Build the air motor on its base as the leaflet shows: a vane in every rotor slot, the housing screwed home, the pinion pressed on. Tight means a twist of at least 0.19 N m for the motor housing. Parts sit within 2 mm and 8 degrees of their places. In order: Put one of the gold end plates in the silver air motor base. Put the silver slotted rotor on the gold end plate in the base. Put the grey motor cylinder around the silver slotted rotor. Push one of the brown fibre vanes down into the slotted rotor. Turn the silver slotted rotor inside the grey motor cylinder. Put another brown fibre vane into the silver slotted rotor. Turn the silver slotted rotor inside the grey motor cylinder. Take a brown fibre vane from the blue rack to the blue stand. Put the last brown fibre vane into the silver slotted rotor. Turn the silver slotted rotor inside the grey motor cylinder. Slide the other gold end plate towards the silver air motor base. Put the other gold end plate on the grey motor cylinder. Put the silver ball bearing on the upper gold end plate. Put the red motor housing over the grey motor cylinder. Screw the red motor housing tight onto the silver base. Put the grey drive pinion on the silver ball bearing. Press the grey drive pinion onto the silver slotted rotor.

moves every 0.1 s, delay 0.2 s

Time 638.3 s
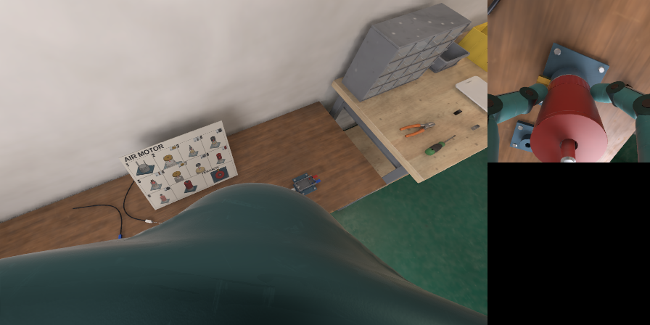C564 R419721256500600500526500403053t500466653i530517652m470517652e486642244

R500500499499519500500
R500500499499519500500
R499500499500517500500
R499500499500514499500
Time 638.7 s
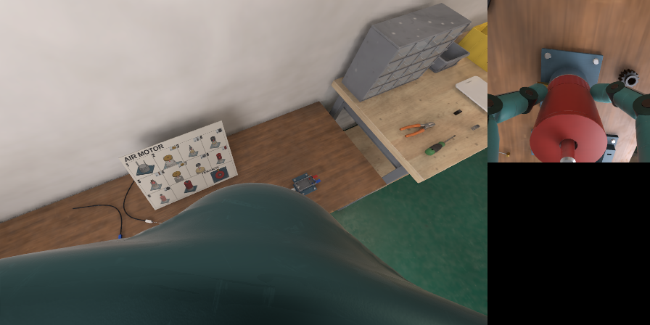C564 R419721256500600500499500400053t500465653i530517652m470517652e482641244

R499500499500510499500
R500500499500506500500
hold
hold
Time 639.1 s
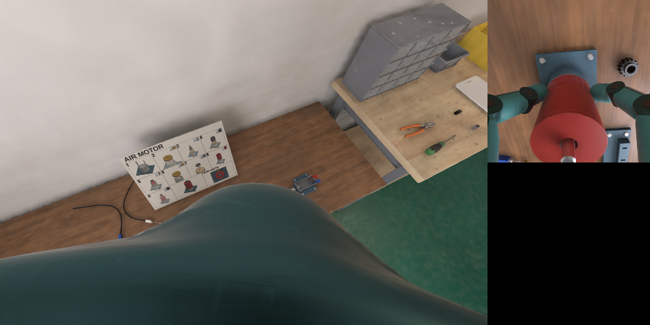C564 R419721256500600500482500402053t500465653i530517652m470517652e477639243

R500500499499503500500i489492497
R500500499499506500500i489492497
R500500499500510500500i489492497
R500500499500513500500i489492497
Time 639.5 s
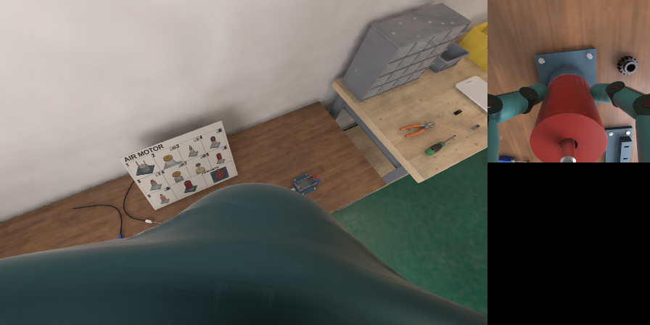C564 R419721256500600500479500402053t500465653i530517652m470517652e477639243

R500500499500516500500i489492497
R500500499500519500500i489492497
R500500499500520500500i489492496m509494497
R500500500499521500500i490492496
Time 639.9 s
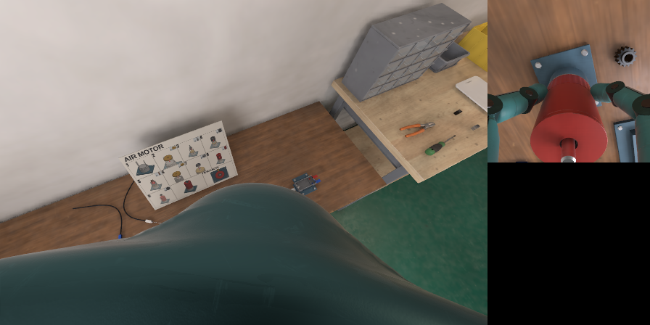C564 R419721256500600500462500408053t500465653i530517653m470517652e474638243

R500501500499521500500i490492496m509494497
R499501499499521500500i490492496
R499501499500520500500i490492497m510494497
R500501499500520500500i490492497m509494497
